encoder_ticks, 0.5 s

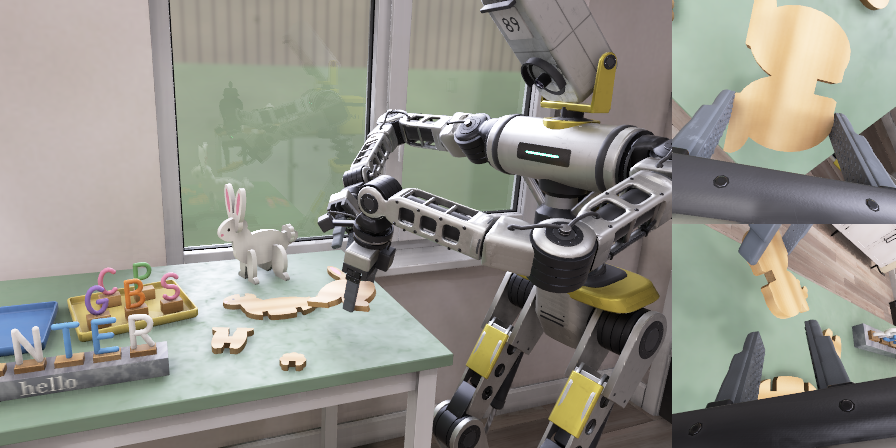R joints 43 91 -67 128 -80 15 -89, 405 -232 907, 57 62 -53, 67 2 74, 36. L joints 69 3 -72 75 -104 84 11, 446 -107 869, -6 -32 -94, -83 -52 23, 81. Torso joints 370. Base. Camera 967 653 1267, -50 -82 -28, -86 52 2
2535,3080,1288,3505,1136,2216,1033,36,2838,2077,1226,2906,861,3002,2178,81,370,0,0,2048

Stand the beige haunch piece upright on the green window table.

2494,3072,1252,3516,1046,2069,1012,36,2843,2076,1244,2882,897,3005,2094,66,370,0,0,2048
